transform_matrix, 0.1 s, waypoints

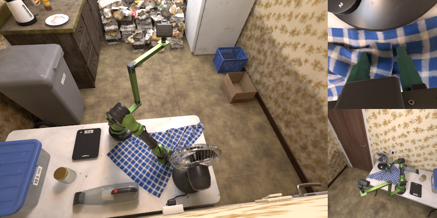R 411 40 763, 30 20 -93, 16 -97 -16, 44. Camera 534 -223 1819, -32 44 -84, 78 62 3
matrix: 0.941 0.162 0.297 0.411 0.105 -0.974 0.199 0.040 0.322 -0.156 -0.934 0.763; gripper: 0.044

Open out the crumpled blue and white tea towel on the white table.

matrix: 0.941 0.163 0.298 0.410 0.106 -0.974 0.199 0.040 0.322 -0.156 -0.934 0.764; gripper: 0.035
